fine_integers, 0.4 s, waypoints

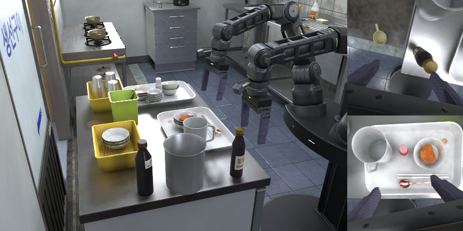R 553 -172 207, 16 3 -99, 21 -98 0, 110. L 549 199 217, 0 0 -100, 0 -100 0, 110. Camera 1056 1050 777, -23 -86 -46, -96 27 -1
55287,-17153,20723,-30973,-3318,-2555,11000,54929,19864,21738,-31416,-1,24,11000

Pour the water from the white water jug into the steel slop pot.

55919,-13754,18837,-29581,-6060,-5620,11000,54919,19844,21710,-31414,-1,0,11000
